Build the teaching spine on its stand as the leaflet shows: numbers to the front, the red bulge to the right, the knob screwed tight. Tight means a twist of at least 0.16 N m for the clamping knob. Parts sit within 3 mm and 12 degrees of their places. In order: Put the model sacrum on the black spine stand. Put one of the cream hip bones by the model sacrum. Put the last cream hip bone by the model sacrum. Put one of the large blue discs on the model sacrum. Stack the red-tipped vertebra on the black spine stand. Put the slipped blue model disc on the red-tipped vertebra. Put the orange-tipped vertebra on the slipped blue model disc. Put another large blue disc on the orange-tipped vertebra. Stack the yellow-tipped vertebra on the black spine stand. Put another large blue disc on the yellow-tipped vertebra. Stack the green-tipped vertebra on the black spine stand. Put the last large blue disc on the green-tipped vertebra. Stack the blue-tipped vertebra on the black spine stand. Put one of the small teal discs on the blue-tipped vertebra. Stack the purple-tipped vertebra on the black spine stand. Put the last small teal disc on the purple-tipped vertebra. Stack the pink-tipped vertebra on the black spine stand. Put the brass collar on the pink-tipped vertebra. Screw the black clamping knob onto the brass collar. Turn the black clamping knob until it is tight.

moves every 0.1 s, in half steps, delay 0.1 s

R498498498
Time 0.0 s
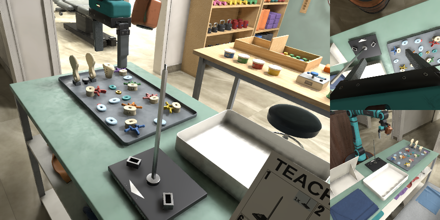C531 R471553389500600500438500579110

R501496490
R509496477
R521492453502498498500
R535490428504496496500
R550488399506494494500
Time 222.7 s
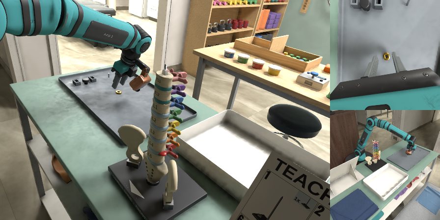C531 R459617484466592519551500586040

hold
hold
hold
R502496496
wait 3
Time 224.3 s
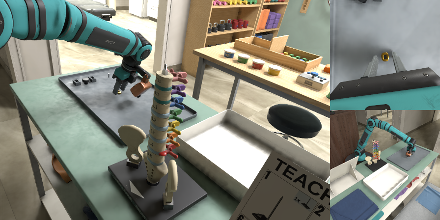C531 R459624484466592519549500587040

hold
R500496498500500500461
hold
hold
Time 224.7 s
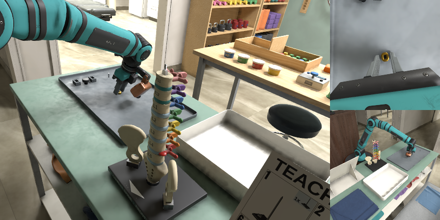C531 R460625484466592519549500587021

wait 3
R500488496
R501476492
R507452482
R514430465
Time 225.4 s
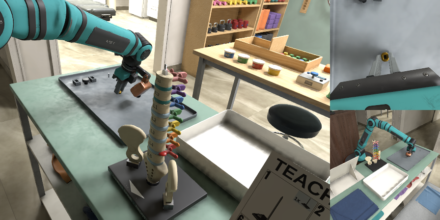C531 R460624483466592519549501587021

R522406442500498498500
R531392420
R538386401
R545390389498500498500
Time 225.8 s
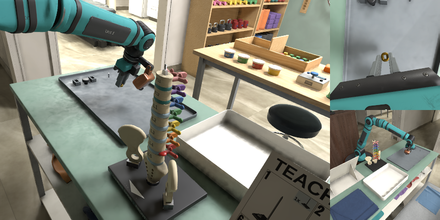C531 R463610475467592518549500587021

R546394381
R546396377498502498500
R546398375498504498500
R546400373498506498500
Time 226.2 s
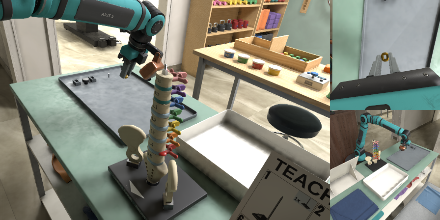C531 R471592456468593518549500587021

R546402373498506498500
R546402373498508500500
R546404373500508500500
R546404371500510500500
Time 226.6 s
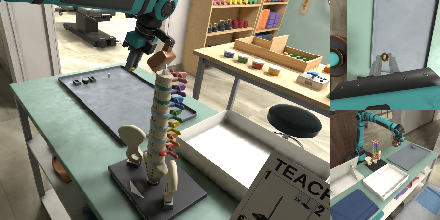C531 R478575435469593519552500585021

R546406369500512500500
R546406369498514500500
R546410369498516500500
R545412367500516500500
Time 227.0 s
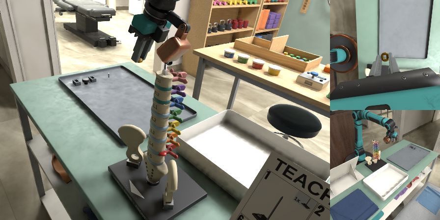C531 R486559413470593522558500581021

R543416363500518502500
R543422361500520502500
R545432361500522502500
R545446363500520502500
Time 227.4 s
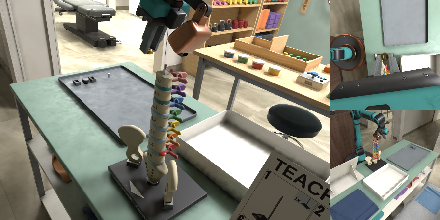C531 R494545390472593525567500574021

R540464375500518502500
R533480394500514502500
R523492422500510500500
R515500451
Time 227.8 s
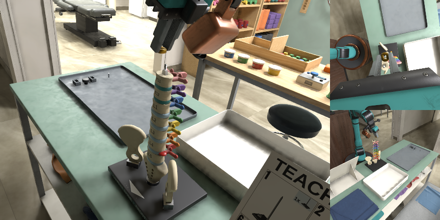C531 R501537368474592529575500566021

R506502476
hold
hold
hold
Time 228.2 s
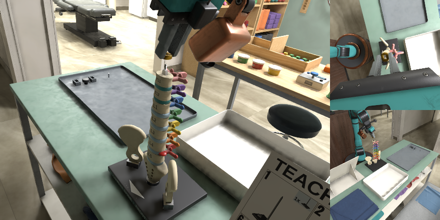C531 R503538361474592529576500565021

R498498500
hold
hold
R496498502
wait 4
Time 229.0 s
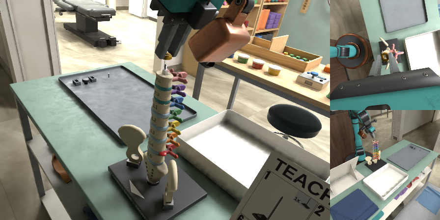C531 R503538362474592529576500565021

R498500500
R498502500
R498510500
R498518500
R498528500
R498534500
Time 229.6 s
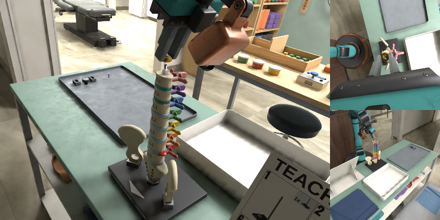C531 R503540362474592529576501565021

R498530500
R498522500
R498510500
hold
